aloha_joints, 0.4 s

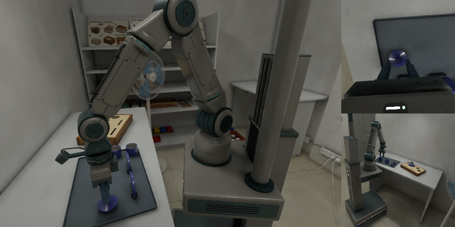R joints -40 23 -5 121 3 37 6, 399 247 836, 0 0 -100, 45 -89 0, 42. Torso joints 431. Base. Camera 164 627 1244, 9 -93 -36, -100 -9 -1
[-0.703, 0.394, -0.089, 2.110, 0.060, 0.638, 0.108, 0.38, 0.431, 0.000, 0.000, 0.000]

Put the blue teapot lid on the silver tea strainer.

[-0.691, 0.431, -0.083, 2.121, 0.066, 0.590, 0.097, 0.38, 0.431, 0.000, 0.000, 0.000]
